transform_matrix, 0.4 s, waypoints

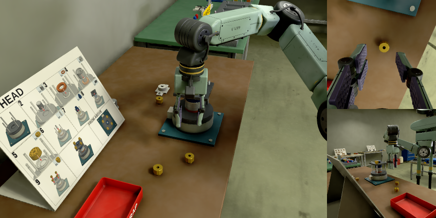R 617 16 142, 0 0 -100, -98 -21 0, 44. Base. Camera 451 713 643, 28 -79 -55, -95 -32 -1
matrix: 0.210 -0.978 0.001 0.617 -0.978 -0.210 0.004 0.016 -0.004 -0.002 -1.000 0.142; gripper: 0.044
base: 0.000 0.000 0.000

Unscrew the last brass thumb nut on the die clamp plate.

matrix: -0.240 -0.971 0.004 0.644 -0.971 0.240 -0.002 -0.034 0.001 -0.004 -1.000 0.197
